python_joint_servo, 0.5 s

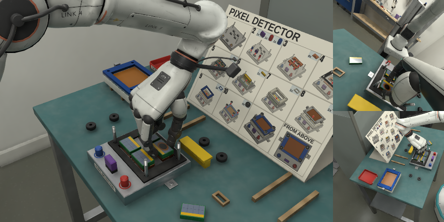R joints 11 33 81 -44 128 137, 535 -102 53, 1 0 -100, -97 24 -1, 13, tips 21 42 176, 22 90 177, 10 64 90, -14 61 80, -31 59 73. Torso joints 434. Base. Camera 68 -517 611, 61 52 -59, 64 -77 -2
arm.servo_j([0.185, 0.582, 1.411, -0.762, 2.238, 2.399])
arm.gripper.move(0.013)
arm.move_thumb(0.021, 0.042, 0.176)
arm.move_index(0.022, 0.090, 0.177)
arm.move_middle(0.010, 0.064, 0.090)
arm.move_ring(-0.014, 0.061, 0.080)
arm.move_little(-0.031, 0.059, 0.073)
torso.move(0.434)
base.move(0.000, 0.000, 0.000)

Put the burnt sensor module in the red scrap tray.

arm.servo_j([0.185, 0.581, 1.404, -0.772, 2.253, 2.389])
arm.gripper.move(0.000)
arm.move_thumb(0.022, 0.060, 0.171)
arm.move_index(0.024, 0.074, 0.172)
arm.move_ring(-0.014, 0.062, 0.079)
arm.move_little(-0.030, 0.059, 0.073)
base.move(0.000, 0.000, 0.001)
